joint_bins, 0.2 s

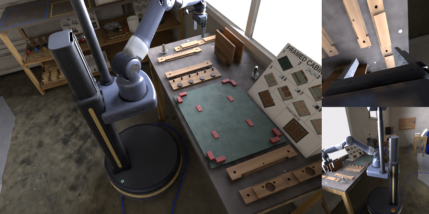R joints -31 61 41 0 78 31, 597 321 122, 0 0 -100, 0 100 0, 110. Torso joints 488. Base. Camera 12 -859 846, 14 66 -74, 94 -32 -10

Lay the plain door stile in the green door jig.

126 138 114 128 131 130 255 128 128 128 128
